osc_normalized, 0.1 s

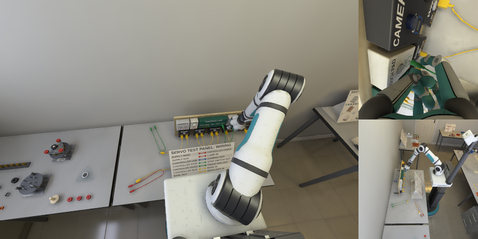R 550 -312 982, 34 -3 -94, -73 62 -28, 27, tips 0 32 85, 20 -6 147, -5 -10 125, -12 17 147, 18 6 101. Base. Camera 16 174 1875, 59 -9 -80, -14 -99 0

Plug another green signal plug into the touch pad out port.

[-0.014, 0.007, -0.011, 0.008, -0.042, 0.000, 0.61, 0.000, 0.000, 0.000, 0.000, 0.000, 0.000, 0.000, 0.000, 0.000, 0.000, 0.000, 0.000, 0.000, 0.000, 0.000, 0.000, 0.000, 0.000]
